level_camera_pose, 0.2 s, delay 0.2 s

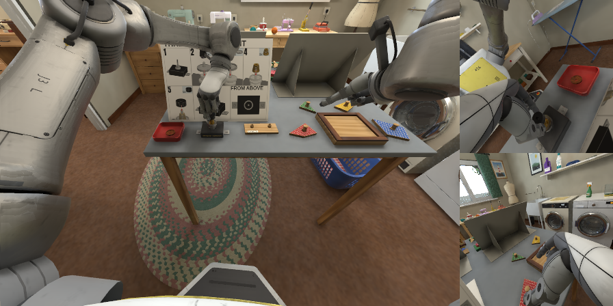R 299 200 407, -30 71 64, 91 1 42, 50, tips 11 5 134, 16 97 136, 6 47 80, -11 43 71. L -68 298 477, 1 100 0, 41 -1 91, 11, tips 15 -31 134, 16 -69 135, 7 -47 69, -11 -45 61. Base. Head 5 46. Camera 1180, 0 72 69, 100 0 0
R575550352470571564591501542050t500500500i500500500m500500500r500500500 L483575369501600500541499591011t500500500i500500500m500500500r500500500 B500500500 E500500

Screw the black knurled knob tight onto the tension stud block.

R575550352470571564591500542050 L483575369500600500596500529000t501483495i502514496m500499498r500498499
